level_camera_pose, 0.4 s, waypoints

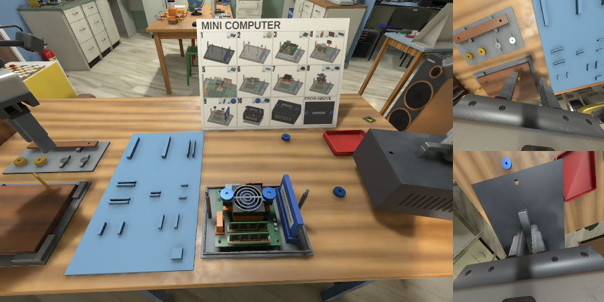R 398 237 243, 0 100 0, 17 0 99, 14. L -335 223 257, 0 100 -1, 87 0 -49, 44. Base. Head -6 45. Camera 371, 0 70 71, 100 0 0
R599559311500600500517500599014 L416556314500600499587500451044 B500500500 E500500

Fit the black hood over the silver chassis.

R582543313500600500513500599000
